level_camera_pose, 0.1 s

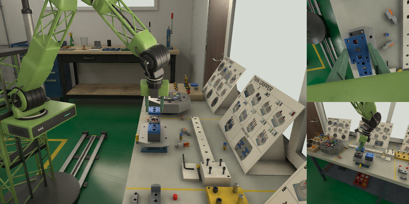R 5 386 928, 0 97 25, 100 1 -1, 50. Camera 535, 0 35 94, 100 0 0
R501596482500597525600501499050

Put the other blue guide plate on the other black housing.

R502602486500597525600501497041
